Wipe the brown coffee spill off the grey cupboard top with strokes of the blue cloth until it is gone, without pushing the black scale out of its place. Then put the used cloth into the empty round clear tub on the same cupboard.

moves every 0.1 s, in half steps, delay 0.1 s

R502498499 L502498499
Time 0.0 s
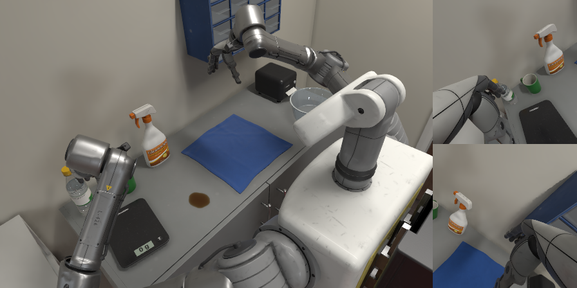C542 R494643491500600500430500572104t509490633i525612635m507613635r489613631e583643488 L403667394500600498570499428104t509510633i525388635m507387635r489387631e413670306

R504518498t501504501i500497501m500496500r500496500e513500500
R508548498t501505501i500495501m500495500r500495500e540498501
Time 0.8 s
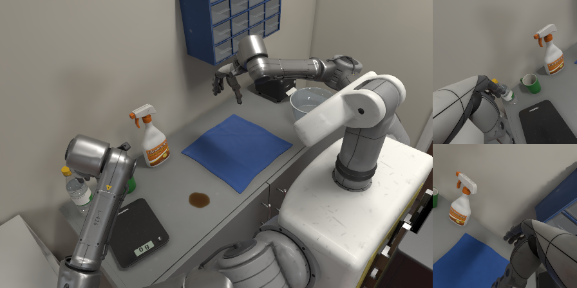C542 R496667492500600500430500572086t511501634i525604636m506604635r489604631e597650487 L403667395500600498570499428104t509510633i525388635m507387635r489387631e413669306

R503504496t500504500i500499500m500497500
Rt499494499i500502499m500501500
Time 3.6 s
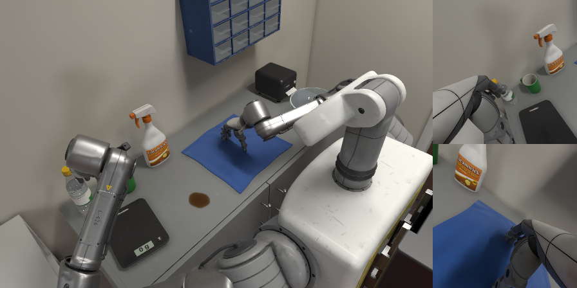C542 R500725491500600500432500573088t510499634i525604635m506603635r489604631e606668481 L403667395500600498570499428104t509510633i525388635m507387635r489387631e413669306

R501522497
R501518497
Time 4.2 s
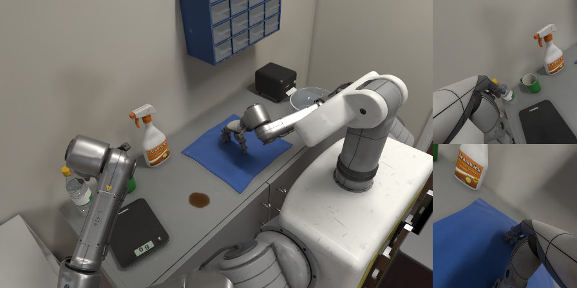C542 R499726491499600501432499573088t510498633i525603635m506603635r489604631e606670481 L403667394500600498570499428104t509510633i525388635m507387635r489387631e413670306

Ri501500500
Rm501501501
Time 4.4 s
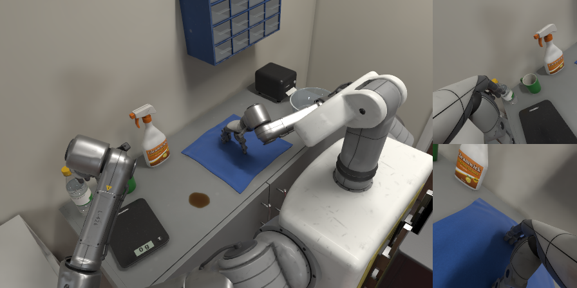C542 R499726491499600501432499573088t510498634i525603635m506603635r489604631e607670481 L403667394500600498570499428104t509510633i525388635m507387635r489387631e413670306

Rt500503500i500498500m501498501r500499500
R502508499t501506500i500495500m500494500r500495500
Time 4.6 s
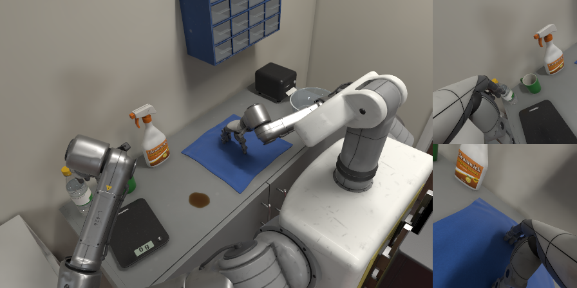C542 R499726491499600501432499573088t510499633i525603635m506603635r489604631e607670481 L403667394500600498570499428104t509510633i525388635m507387635r489387631e413669306

R501506497i500494500
Rt501507500i500494500r500495500
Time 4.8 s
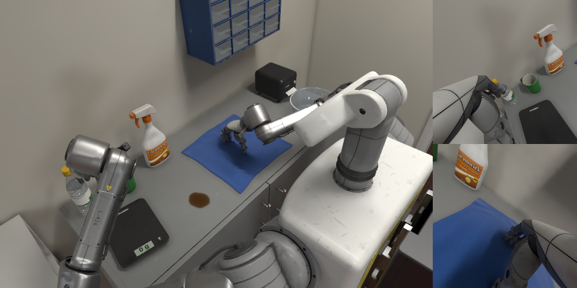C542 R499726491499600501432499573083t511501633i525600635m506600634r489600631e606670481 L403667394500600498570499428104t509510633i525388635m507387635r489387631e413669306

R504504498t501507501i500493501m500494501r500495500
Rt501507501i500493501r500495500
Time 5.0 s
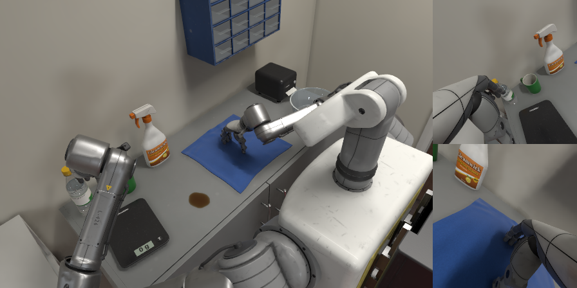C542 R499726491499600500432499573078t511504633i525598635m506598635r489597631e606670481 L403667394500600498570499428104t509510633i525388635m507387635r489387631e413669306

Rt501506501m500495501r500495500
Ri500496500m500495500r500495500
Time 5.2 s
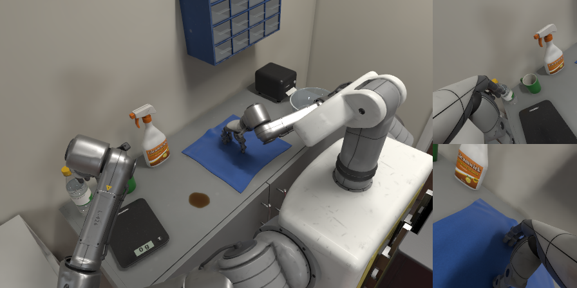C542 R499726491499600500432499573072t511507634i525595636m506595635r489594631e606669481 L403667394500600498570499428104t509510633i525388635m507387635r489387631e413669306

Ri500496500m500495500r500495500
Rt501503500m500495500r500495500
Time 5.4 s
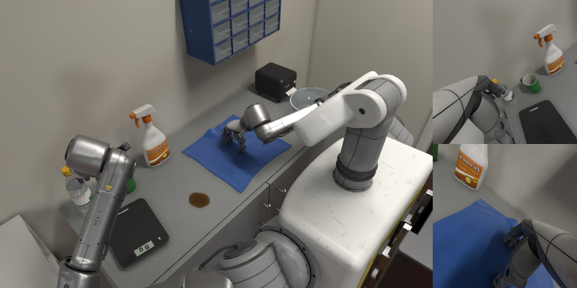C542 R499726491499600500432499573070t511507634i525594636m506593635r489591631e606669481 L403667394500600498570499428104t509510633i525388635m507387635r489387631e413669306

Ri500496500m500495500r500495500
R503504496t501504500i500496500m500495500r500495500
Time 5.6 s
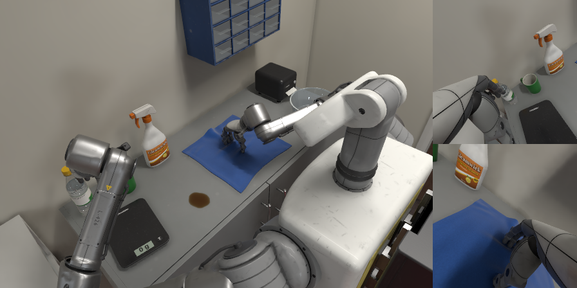C542 R499726491499600500432499573067t512508634i525593636m506591635r489588631e606669481 L403667394500600498570499428104t509510633i525388635m507387635r489387631e413669306

Rt501504500i500496500m500495500r500495500
Rt501505500i500495500m500495500r500495500
